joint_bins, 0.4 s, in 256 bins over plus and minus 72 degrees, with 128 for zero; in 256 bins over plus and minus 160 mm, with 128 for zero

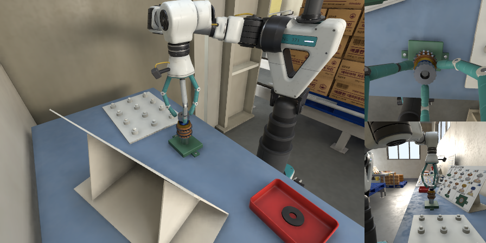R joints 109 50 -88 123 105 -96 -160, 507 -171 136, 0 0 -100, -60 -80 0, 47, tips 0 -30 199, 26 15 199, -26 14 200. Torso joints 281. Base. Camera 886 230 490, -56 -60 -57, -71 71 -6

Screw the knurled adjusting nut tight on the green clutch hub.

129 128 128 128 128 128 141 32 128 134 128 123 125 128 134 125 128 128 128 128 128
